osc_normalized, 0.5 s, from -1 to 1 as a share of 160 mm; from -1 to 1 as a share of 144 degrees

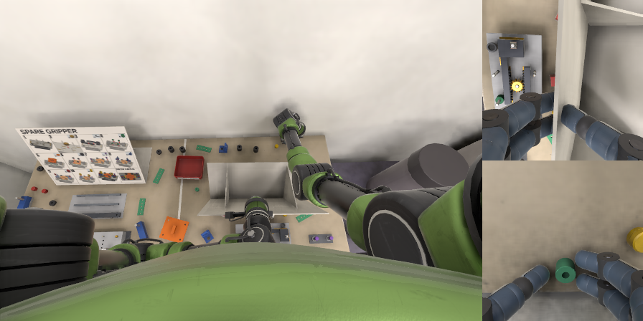R 592 -287 18, 10 1 -99, -4 100 0, 23, tips 0 -21 146, 12 19 147, -12 19 147. L 202 -55 266, 17 -1 -98, 98 -9 17, 0, tips 0 5 143, 12 -8 146, -12 -7 146. Base. Head -4 67. Camera 91 -5 965, 39 -3 -92, -7 -100 0

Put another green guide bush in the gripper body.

[0.000, 0.000, 0.000, 0.000, 0.000, 0.000, 0.91, 0.000, 0.061, 0.005, 0.000, -0.058, -0.002, 0.000, -0.057, -0.004, 0.000, 0.000, 0.000, 0.000, 0.000, 0.000, 1.00, 0.000, 0.001, 0.006, 0.000, 0.000, 0.000, 0.000, 0.000, -0.006, 0.000, 0.000, 0.000, 0.000, 0.000]
